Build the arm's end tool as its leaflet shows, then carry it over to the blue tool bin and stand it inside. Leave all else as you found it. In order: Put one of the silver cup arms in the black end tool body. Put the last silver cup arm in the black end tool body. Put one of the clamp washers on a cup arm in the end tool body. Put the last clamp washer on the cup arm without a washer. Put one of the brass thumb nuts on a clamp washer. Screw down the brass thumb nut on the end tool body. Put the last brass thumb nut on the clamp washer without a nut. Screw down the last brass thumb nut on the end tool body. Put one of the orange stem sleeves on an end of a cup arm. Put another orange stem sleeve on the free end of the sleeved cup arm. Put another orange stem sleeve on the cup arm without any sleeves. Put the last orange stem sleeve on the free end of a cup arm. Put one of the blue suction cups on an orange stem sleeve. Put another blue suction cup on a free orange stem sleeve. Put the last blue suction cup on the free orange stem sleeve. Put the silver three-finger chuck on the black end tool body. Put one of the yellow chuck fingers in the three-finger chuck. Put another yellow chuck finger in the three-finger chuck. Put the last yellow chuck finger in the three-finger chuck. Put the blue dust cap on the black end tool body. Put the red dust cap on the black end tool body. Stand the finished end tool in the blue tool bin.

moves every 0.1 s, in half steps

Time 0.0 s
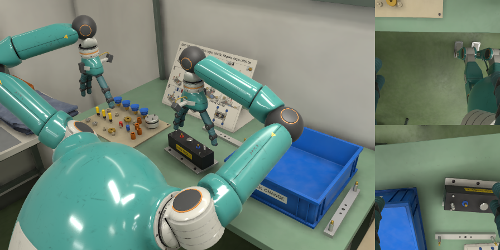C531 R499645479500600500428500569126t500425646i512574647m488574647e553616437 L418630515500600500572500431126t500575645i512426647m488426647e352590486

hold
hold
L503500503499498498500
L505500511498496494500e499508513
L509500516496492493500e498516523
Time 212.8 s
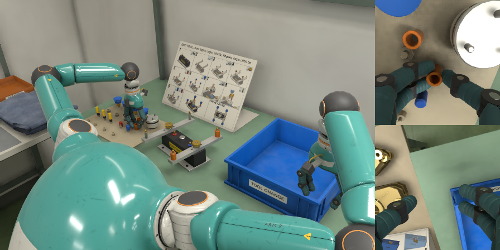C531 R572647408500600500439500579051t500466645i512534647m488534647e560612338 L438686563500600500581500441008t500512645i512488646m488486646e372619531

L500484500
L502472499
L508452498
L516430498500504500500
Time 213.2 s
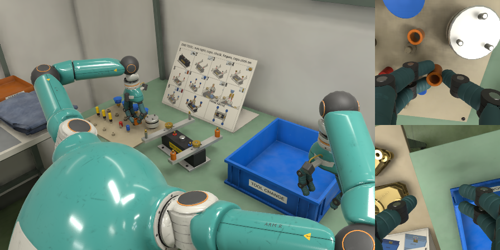C531 R572647408500600500439500579051t500466645i512534647m488534647e560612338 L439678563500600500581500441008t500512645i512488646m488486646e372618531

L541424491500508500500e533490516
L574440482501512502500e562496531
L598458478501514504500e580498536
L605472474501514502500
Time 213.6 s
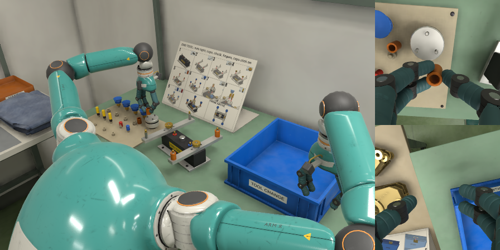C531 R572647408500600500439501579051t500466645i512534647m488534647e560612338 L453667560499600500576501435008t500512645i512488646m488486646e383617536

L606472471502514501500
L610472470502514501500
L612472470502514499500
L606476470502514499500
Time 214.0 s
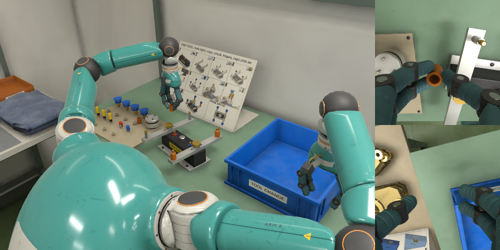C531 R572647408501600500439501579051t500466645i512534647m488534647e560612338 L480660553498600502568503426008t500512645i512488646m488486646e406616542

L587480477502512501500
L564484485500508500500
L541490491500506500500e544490494
L524494496
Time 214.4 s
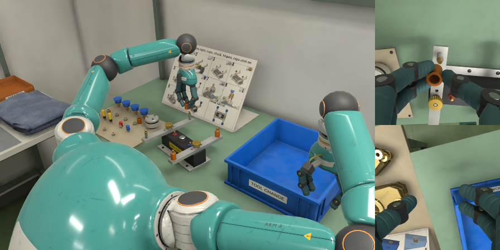C531 R572647408501600500439501579051t500466645i512534647m488534647e560612338 L493657550497600503563504422008t500512645i512488646m488486646e421615541

L512498499
hold
hold
hold
L500506500502502499500
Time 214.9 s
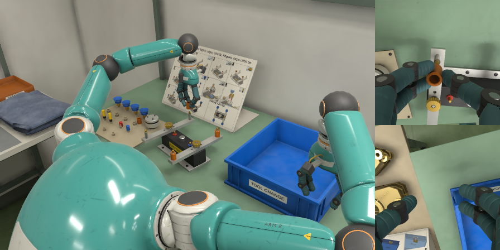C531 R572647408500600500439500579051t500466645i512534647m488534647e560612338 L494657550498600503563504422008t500512645i512488646m488486646e423615541

L502512501501502498500
L503518503
L502524501
L501532502
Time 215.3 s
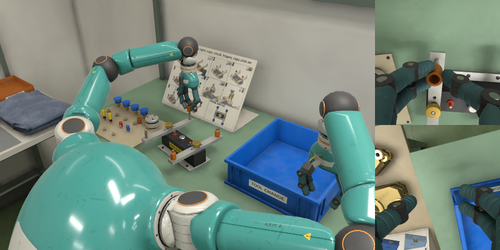C531 R572647408500600500439500579051t500466645i512534647m488534647e560612338 L494661550499600503562503422008t500512645i512488646m488486646e422616541

L501534502
L501532502
L500532500
L501524502
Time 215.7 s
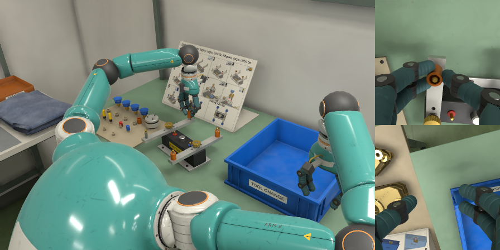C531 R572647408500600500439500579051t500466645i512534647m488534647e560612338 L494668550499600503562503422008t500512645i512489646m488486646e421619542

L499514502
L499506502
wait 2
Lt500495499i500503499m500504499
Lt500499500i500500501m500501500
Lt500501500i500498500m500498500
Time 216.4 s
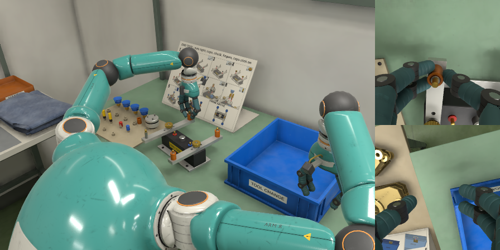C531 R572647408500600500439500579051t500466645i512534647m488534647e560612338 L494669550499600503562503422010t500514646i512488647m488486646e421620542

Lt500502499i500497500m500497500
L500502500t500503499i500496499m500496499
Lt500505500i500494500m500495500
Lt500505500i500495500m500497500
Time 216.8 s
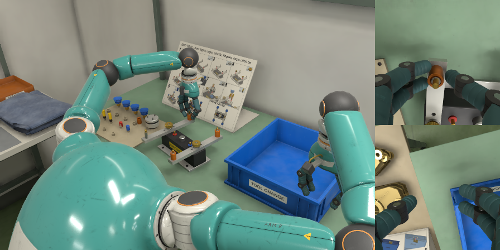C531 R572647408500600500439500579051t500466645i512534647m488534647e560612338 L494670551499600503562503422019t500519645i512483646m488481646e421620542

Lt500503500i500496500
Li500498500
hold
L501490502
L502474501
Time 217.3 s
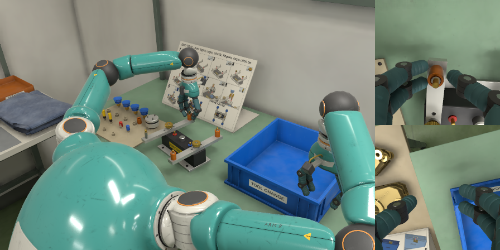C531 R572647408500600500439500579051t500466645i512534647m488534647e560612338 L494670550499600503562503422022t500520645i512481646m488481646e421620542

L493456506500498500500
L476442513500496500500
L448458522500482500500
L416500535500458500500
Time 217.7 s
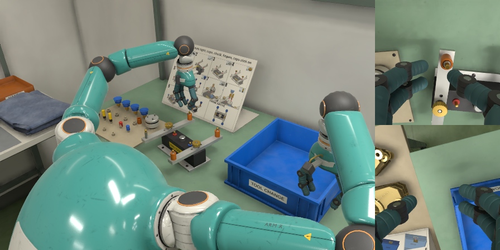C531 R572647408500600500439500579051t500466645i512534647m488534647e560612338 L489659553499600503567503426022t500520645i512481646m488481646e417616542

L396530546498442501500e404502499
L391536550498436499500
L393532549498436499500
L391532550498436499500
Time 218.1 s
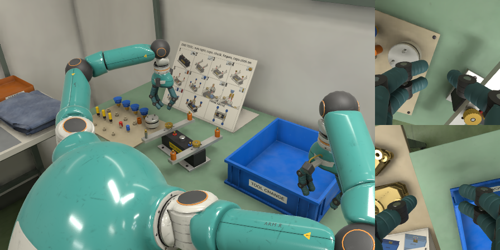C531 R572647408500600500439500579051t500466645i512534647m488534647e560612338 L469665562499600502591502458023t500520645i512481646m488481646e396617540

L389532550499438498500
L391536548499440498500
L409536541500448500500
L439530529500464500500
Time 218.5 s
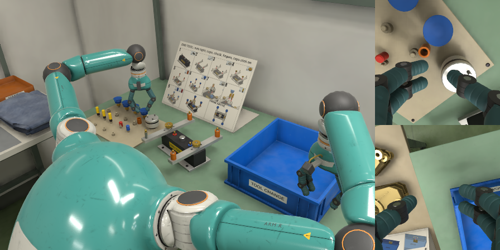C531 R572647408500600500439500579051t500466645i512534647m488534647e560612338 L445673573500600500600500503023t500520645i512481646m488481646e379618535

L469522515500480500500
L489518505
L499512502
L500506500500500500500
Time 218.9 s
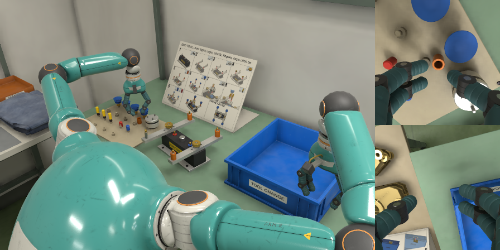C531 R572647408500600500439500579051t500466645i512534647m488534647e560612338 L439677576500600500599500516023t500520645i512481646m488481646e377618534

hold
hold
hold
L503510503
L506520507
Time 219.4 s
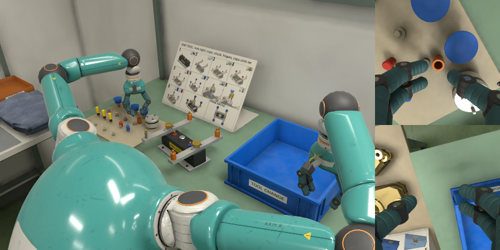C531 R572647408500600500439500579051t500466645i512534647m488534647e560612338 L439678576500600500599500517023t500520645i512481646m488481646e377619534

L506532507
L503536503
L500530500
L501518498
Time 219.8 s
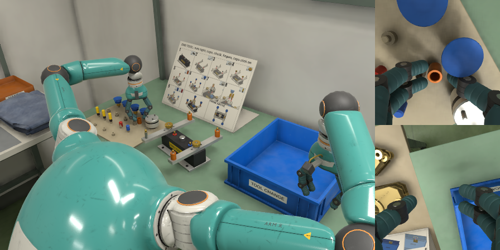C531 R572647408500600500439500579051t500466645i512534647m488534647e560612338 L440685577500600500599500517022t500520645i512481646m488481646e378620535

Lm500499501
L499506498m500497502
hold
Lm500495502
Lm500494502
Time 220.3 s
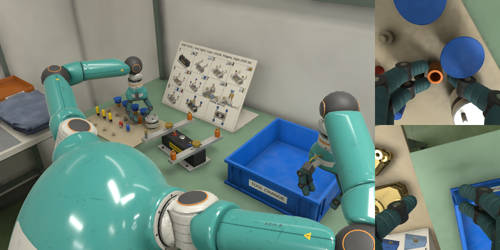C531 R572647408500600500439500579051t500466645i512534647m488534647e560612338 L440686576500600500599500516021t500520645i512481646m488484645e378621535

Lt500496500i500504500m500501502
hold
Lt500496500i500504500m500503501
Lt500496500i500504500m500504500
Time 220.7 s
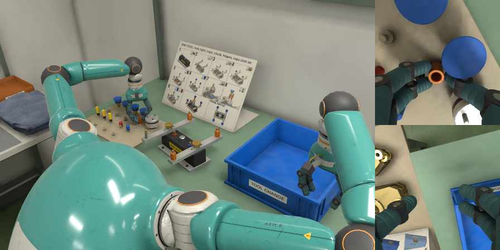C531 R572647408500600500439500579051t500466645i512534647m488534647e560612338 L440686576500600500599500517013t500516645i512485646m488487646e378621535

Lt500496500i500504500m500505500
Lt500501500i500505500m500505500
Lt500498499i500502499m500501499
Lt500493497i500504498m500503498
Lt500488495i500505497m500505497
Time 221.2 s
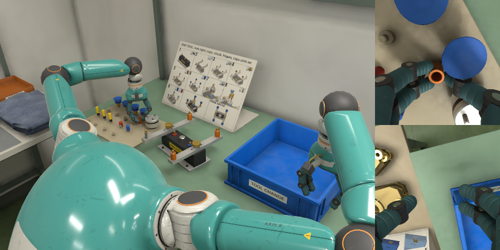C531 R572647408500600500439500579051t500466645i512534647m488534647e560612338 L440686576500600500599500517009t500515645i512487646m488489646e378621535

Li500506497m500506497
Li500508497m500507497
Lt500491497
L500498500
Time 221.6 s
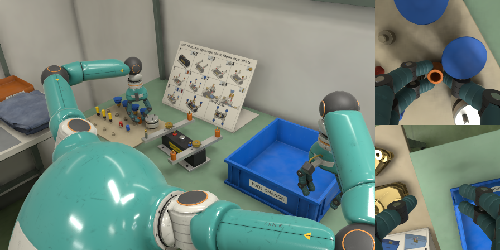C531 R572647408500600500439500579051t500466645i512534647m488534647e560612338 L440686576500600500599500516008t500513644i512486646m488490646e378621535

L500494500
L500484500
L499470498
L501454487500506500500
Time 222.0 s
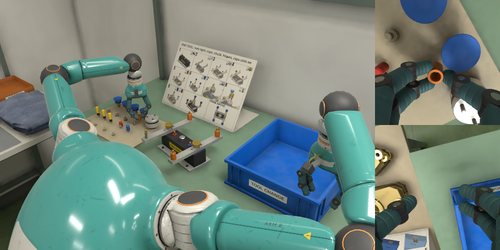C531 R572647408500600500439500579051t500466645i512534647m488534647e560612338 L440681576500600500599500516008t500513645i512486646m488490646e378620535

L506440467501514502500
L516438442501524502500
L527448414501530502500
L530456397499534502500
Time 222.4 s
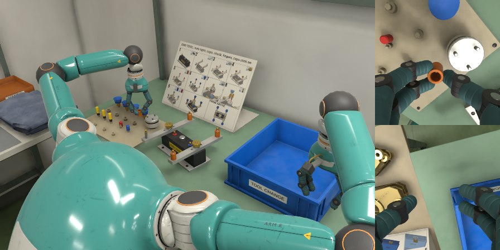C531 R572647408500600500439500579051t500466645i512534647m488534647e560612338 L444669561499600501600501497008t500513645i512486646m488490646e376617533

L529458393499536502500
L527460393499536502500e508484498
L529460391499534502500
L527460393499534502500
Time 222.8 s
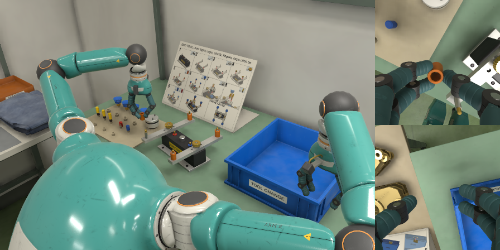C531 R572647408501600500439501579051t500466645i512534647m488534647e560612338 L450660537497600502596503471008t500513645i512486646m488490646e377614532

L525462400499534502500
L520472414499528502500
L518484435498522501500
L512496460498514501500
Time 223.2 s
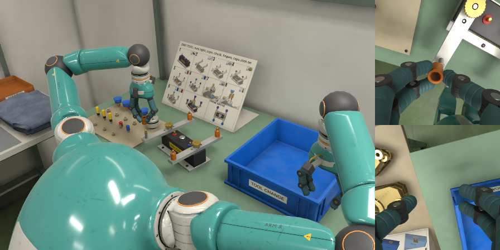C531 R572647408500600500439500579051t500466645i512534647m488534647e560612338 L454655521497600503588504453008t500513645i512486646m488490646e384612535

L506508484
L501510498
hold
hold
hold
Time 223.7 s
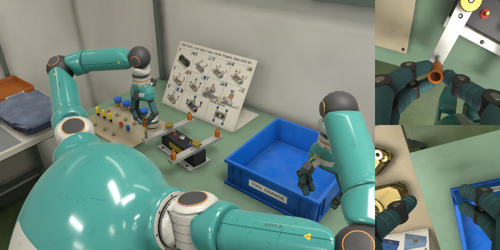C531 R572647408500600500439500579051t500466645i512534647m488534647e560612338 L454656520496600503588504452008t500513645i512486646m488490646e385612535

L499508498
L501514496499500498500
L501516496
L499518498
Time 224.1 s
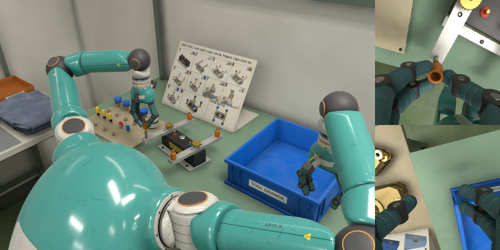C531 R572647408500600500439500579051t500466645i512534647m488534647e560612338 L455659519497600502588503452008t500513645i512486646m488490646e384612535

L498524501
L499530502
L499534502
L500534500
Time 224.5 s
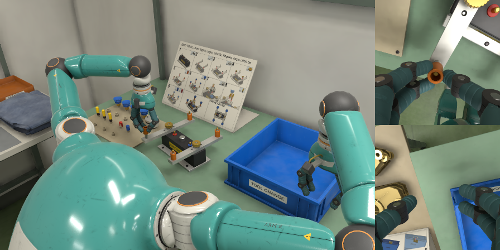C531 R572647408500600500439500579051t500466645i512534647m488534647e560612338 L454664520497600502588504452008t500513645i512486646m488490646e384614535

L500524500
L500512500
L500506500
hold
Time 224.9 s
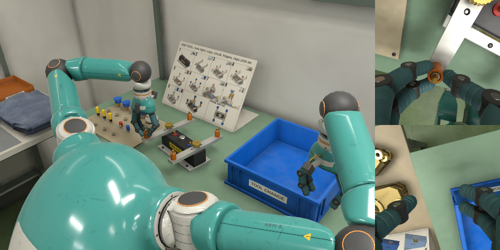C531 R572647408500600500439500579051t500466645i512534647m488534647e560612338 L454668519497600502588503452008t500513645i512486646m488490646e383615536

hold
hold
Lt500496498i500505498m500503499
Lt500501500i500501500m500501500
Lt500501500i500498500m500498500
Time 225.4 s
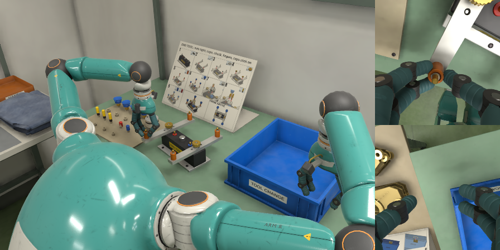C531 R572647408500600500439500579051t500466645i512534647m488534647e560612338 L454669519497600502588503452009t500514645i512486646m488490646e383615536

Lt500502500i500497500m500497500
Lt500503500i500496500m500496500
Lt500508500i500492500m500490500
Lt500516500i500485500m500482500
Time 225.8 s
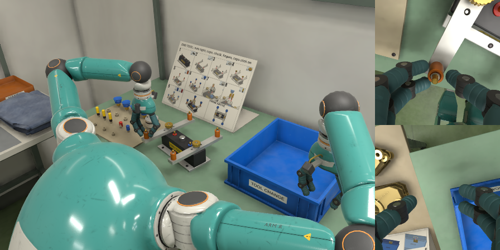C531 R572647408500600500439500579051t500466645i512534647m488534647e560612338 L454669520497600502588503452023t500521645i512479646m488482646e383615536

hold
Li500492500
Lt500503500
hold
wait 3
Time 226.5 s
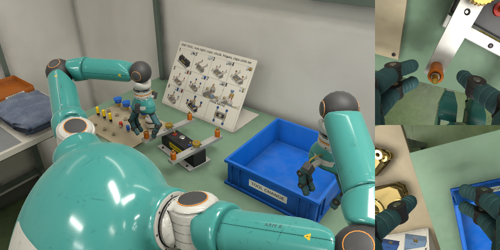C531 R572647408500600500439500579051t500466645i512534647m488534647e560612338 L454669519497600502588503452046t500532645i512469646m488469646e383615536

L501490502
L501472502
L496470518500492500500
L492486546500480500500
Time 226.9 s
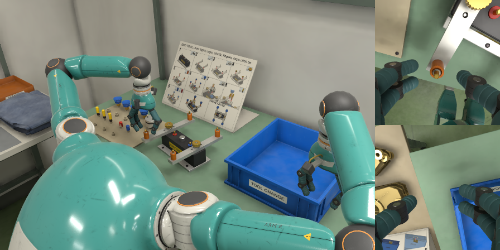C531 R572647408500600500439500579051t500466645i512534647m488534647e560612338 L454664521497600502589503454046t500532645i512469646m488469646e383614535

L486504572500470500500
L485516589499466498500
L486522595499464498500e481502493
L488520594502462499500
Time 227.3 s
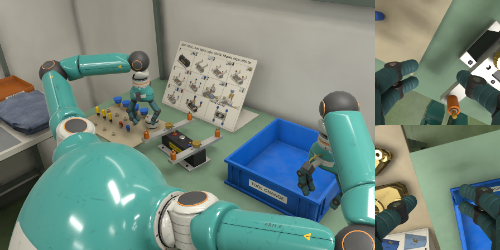C531 R572647408500600500439500579051t500466645i512534647m488534647e560612338 L451666536498600501596502474046t500532645i512469646m488469646e378615533

L488516594502462499500
L484518595501462498500
L482518596501462498500
L480518596502462499500
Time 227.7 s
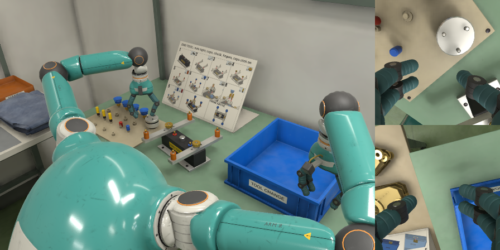C531 R572647408500600500439500579051t500466645i512534647m488534647e560612338 L448671560499600500600501506046t500532645i512469646m488469646e378617534

L481520592502462499500
L485518589501464498500
L490514577502470499500
L491512558502476499500
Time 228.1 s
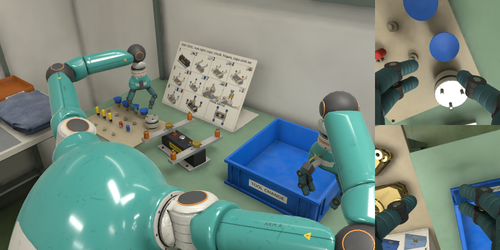C531 R572647408501600500439500579051t500466645i512534647m488534647e560612338 L444674577499600500596501530046t500532645i512469646m488469646e383620537

L493508537502484499500
L496504522502492499500
L499502511500496500500
L501500502500498500500
